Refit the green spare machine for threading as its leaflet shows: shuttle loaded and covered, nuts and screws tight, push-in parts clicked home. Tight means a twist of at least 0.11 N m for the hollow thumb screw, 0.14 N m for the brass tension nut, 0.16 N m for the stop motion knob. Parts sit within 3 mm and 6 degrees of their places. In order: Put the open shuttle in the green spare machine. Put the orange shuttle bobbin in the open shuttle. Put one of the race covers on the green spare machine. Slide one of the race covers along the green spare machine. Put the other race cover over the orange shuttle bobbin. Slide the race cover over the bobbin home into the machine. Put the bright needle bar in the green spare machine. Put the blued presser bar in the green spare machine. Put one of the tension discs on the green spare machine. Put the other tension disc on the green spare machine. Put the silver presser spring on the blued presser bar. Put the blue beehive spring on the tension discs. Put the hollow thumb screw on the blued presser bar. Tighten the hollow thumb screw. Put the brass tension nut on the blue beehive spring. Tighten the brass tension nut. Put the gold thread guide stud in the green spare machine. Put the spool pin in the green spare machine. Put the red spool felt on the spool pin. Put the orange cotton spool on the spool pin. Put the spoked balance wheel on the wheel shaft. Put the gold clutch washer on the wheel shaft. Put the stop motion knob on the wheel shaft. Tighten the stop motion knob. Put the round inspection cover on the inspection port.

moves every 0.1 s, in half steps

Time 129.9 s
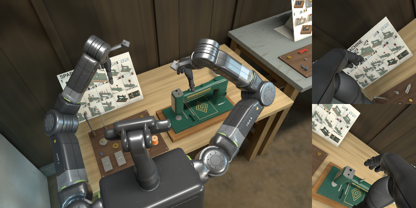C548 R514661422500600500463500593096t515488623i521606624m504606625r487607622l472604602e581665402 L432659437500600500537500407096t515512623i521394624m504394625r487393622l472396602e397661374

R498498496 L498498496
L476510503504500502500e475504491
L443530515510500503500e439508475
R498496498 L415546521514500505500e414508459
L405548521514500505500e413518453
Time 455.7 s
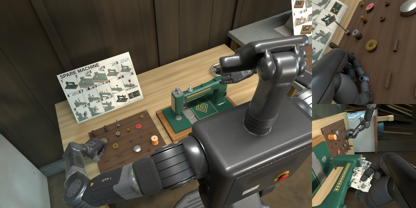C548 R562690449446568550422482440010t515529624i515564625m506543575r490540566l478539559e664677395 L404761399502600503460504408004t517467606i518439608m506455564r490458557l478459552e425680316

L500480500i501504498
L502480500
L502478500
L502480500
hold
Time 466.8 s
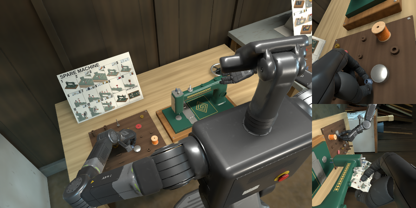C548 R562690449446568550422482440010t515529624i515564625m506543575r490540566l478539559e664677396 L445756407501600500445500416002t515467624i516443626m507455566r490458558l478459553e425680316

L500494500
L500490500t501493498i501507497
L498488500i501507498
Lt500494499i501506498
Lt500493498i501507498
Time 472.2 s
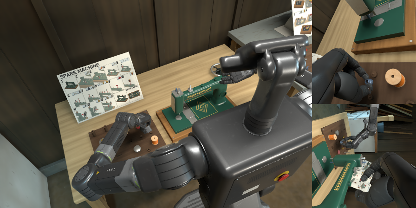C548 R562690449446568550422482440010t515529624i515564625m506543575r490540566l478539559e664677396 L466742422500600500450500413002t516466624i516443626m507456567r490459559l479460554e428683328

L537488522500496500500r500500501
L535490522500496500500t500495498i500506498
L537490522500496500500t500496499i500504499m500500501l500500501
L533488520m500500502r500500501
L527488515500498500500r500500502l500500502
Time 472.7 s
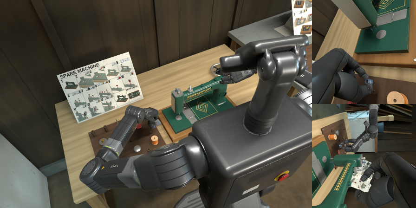C548 R562690449446568549422482440010t515529624i515564625m506543575r490540566l478539559e664677396 L475740428500600500452500412002t516467625i516443626m507456568r490459560l479460555e431687335

L521488511500498500500m500500502
L517488509t500497499
L517488509500498500500i501503499m500500502r500500501
L517490509r500501501l500501501
L516490507t500497499m500500502r500501502
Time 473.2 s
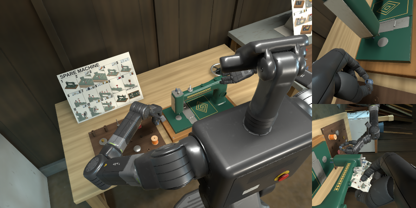C548 R562690449446568549422482440010t515529624i515564625m506543575r490540566l478539559e664677396 L479738430500600500454500411002t516467625i516443626m507456570r490459562l479460556e434688339

L510492503t500496499i500504499
L502496502t500494498i500506498m499500500r499500500
Lt500493498m500500498r500499498l500499499
Li501506498m500500497l500499498
Li501507498m500500497r500499498
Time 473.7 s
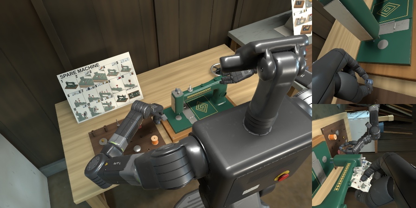C548 R562690449446568549422481440010t515529624i515564625m506543575r490540566l478539559e664677396 L481737431500600500454500411002t516466624i516443626m507456569r490459562l478460555e434688340

Lt500492498i501508498m500500497r500499498l500499498
Lm500500497r500500497
Lr500500497l500499498
Lt501494499i501506498
L498498498t501495499i501505498r499500500l501500500
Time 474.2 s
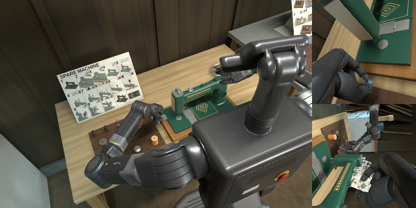C548 R562690449446568549422481440010t515529624i515564625m506543575r490540566l478539559e664677396 L481737431500600500454500411001t515466624i516443626m506456566r490458558l478459553e434688340

Lt501496499i501504498m500500502r500500502l501501502
L500498498t500497499i500503499m500500503r500500503
Lm500500503r500501503l500501502
Lt500494499i500505499
L500496500t501493498i501507498r499500500
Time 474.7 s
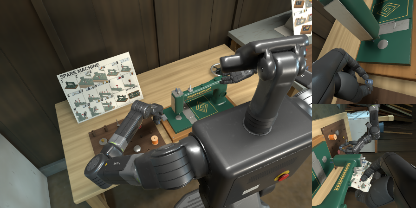C548 R562690449446568549422481440010t515529624i515564625m506543575r490540566l478539559e664677396 L481737431500600500454500411002t515466625i516443626m507456569r490459562l479460556e434688340

L500490500t501494498i501506498m500500499r500499499l500500499
L500484500t501496499
L500484498t500497499i501504499l501500500
L502480500t500495499i501505499m500500501r500500501
L506468502500498500500t500493498r500501500
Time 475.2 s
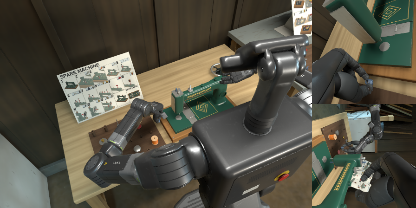C548 R562690449446568549422481440010t515529624i515564625m506543575r490540566l478539559e664677396 L481733431500600500454500411002t516467624i516443626m507456569r490459561l479460555e433687340

L508458504t500494498m499500500
L508456504500498500500t500496499m500500499r500500499
L508456504i500504498m500501500r500500501
L508456502t500497500i500504499m500500501l500500501
L508454502500498500500t500497500i500503499m500500502
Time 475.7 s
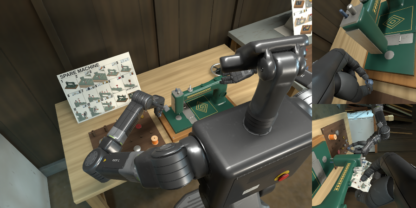C548 R562690449446568549422481440010t515529624i515564625m506543575r490540566l478539559e664677396 L483723432500600500455500411002t515467625i516443626m506456569r490459562l479460556e433685343

L508456502t501495499i501504499r500500501l500500501
L510458503t501496499
L510458503t500497499i500503499e495482518
L508456504500498500500i500503499l500500501
L506454504m500500501r500500501
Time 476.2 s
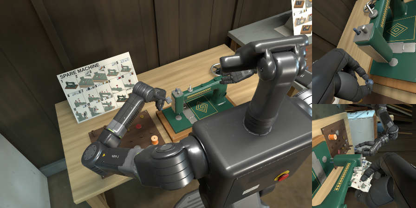C548 R562690449446568549422481440010t515529624i515564625m506543575r490540566l478539559e664677396 L486711433499600500457500410002t515467625i516443626m506456570r490459563l479460557e432681348

L508454504t500498499
L506456502m500500502
L510456503500498500500i500502499r500500501l500500501
L517454509t500495499i500504499
L525456515500496500500t501493498i501505498m500500499r500500499l500500499
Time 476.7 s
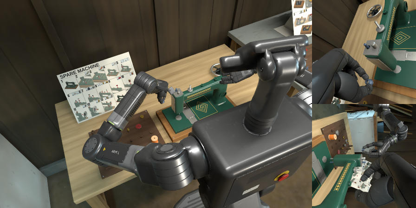C548 R562690449446568549422481440010t515529624i515564625m506543575r490540566l478539559e664677396 L489699435500600500458500409002t515467624i516443626m506456572r490459564l479460558e433677354

L527458515t501491498i501508498m500500497r500500497l500500498
L531458512500496500500
L531458512m500500497r500500497l500499498
L535466516500498500500t500494499i501507498m500500497r500499497l501499498
L541480522t500495499i501505498r500499498l500499498
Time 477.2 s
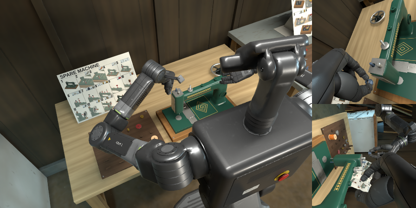C548 R562690449446568549422481440010t515529624i515564625m506543575r490540566l478539559e664677396 L498690439500600500460500408001t515466625i516444626m506456568r490459560l479459555e438674364

L547490523t500496499i501504499m500500499r500499500
L549492525t500497499i500503499m500500501r500500502l500501501
L547494523i500503499m500500502l501501502
L545494524t500498499m500500503r500501503l501501503
L547494521i500503499
